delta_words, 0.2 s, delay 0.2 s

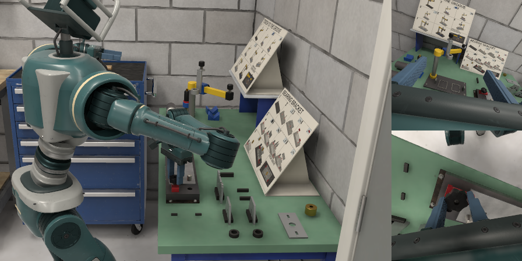R -40 682 1316, -2 100 0, -62 -1 78, 39. L -302 393 1818, 99 12 11, 12 -8 -99, 110. Base. Camera 750, 1 36 93, 100 -4 0

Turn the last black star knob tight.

R left 1 near 1 tipnear 1 cw 53 close 10 L right 0 B500500500
